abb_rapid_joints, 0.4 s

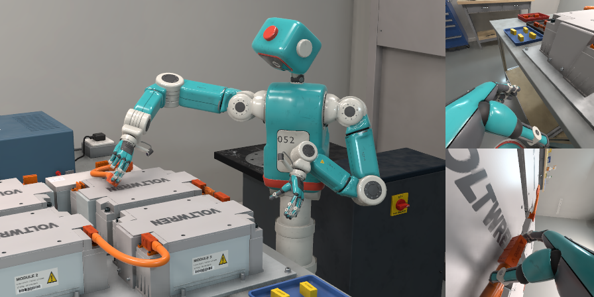R joints 13 102 -23 95 85 -24 -27, 363 -415 1011, 30 -49 -82, 88 46 5, 60, tips 18 -1 83, 16 70 82, 4 68 83, -6 26 44, -14 26 39. L joints 18 22 -66 144 -17 -104 128, 243 -7 925, 34 -66 -67, -70 -66 29, 63, tips 10 8 81, 14 -69 82, 3 -70 83, -8 -70 80, -19 -69 68. Torso joints 385. Camera 2035 298 1588, -93 -24 -27, -25 97 0
T_ROB_R: MoveAbsJ [12.7,102.0,-23.3,95.0,85.0,-24.4,-27.2], vmax, fine, tool0;
T_ROB_R: g_MoveTo 60.1;
T_ROB_R: Set_thumb [17.6,-0.8,83.0];
T_ROB_R: Set_index [15.8,69.9,81.7];
T_ROB_R: Set_middle [3.6,68.4,82.7];
T_ROB_R: Set_ring [-6.2,26.3,43.7];
T_ROB_R: Set_little [-14.1,26.3,38.8];
T_ROB_L: MoveAbsJ [17.9,21.9,-65.9,144.0,-16.6,-104.3,128.0], vmax, fine, tool0;
T_ROB_L: g_MoveTo 63.4;
T_ROB_L: Set_thumb [9.9,7.6,81.3];
T_ROB_L: Set_index [13.9,-69.4,82.1];
T_ROB_L: Set_middle [2.6,-69.7,82.7];
T_ROB_L: Set_ring [-8.3,-70.2,80.2];
T_ROB_L: Set_little [-18.6,-68.6,67.6];
Set_torso [384.8];

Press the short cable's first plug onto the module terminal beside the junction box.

T_ROB_R: MoveAbsJ [-6.0,96.8,1.7,85.5,89.8,-32.5,-38.3], vmax, fine, tool0;
T_ROB_R: g_MoveTo 62.3;
T_ROB_R: Set_thumb [3.3,-8.4,79.7];
T_ROB_R: Set_index [15.8,63.9,83.7];
T_ROB_R: Set_middle [4.5,64.2,82.7];
T_ROB_R: Set_ring [-6.2,26.2,43.7];
T_ROB_R: Set_little [-14.0,26.3,38.9];
T_ROB_L: MoveAbsJ [18.1,21.5,-65.9,144.5,-16.7,-105.2,127.7], vmax, fine, tool0;
Set_torso [382.3];
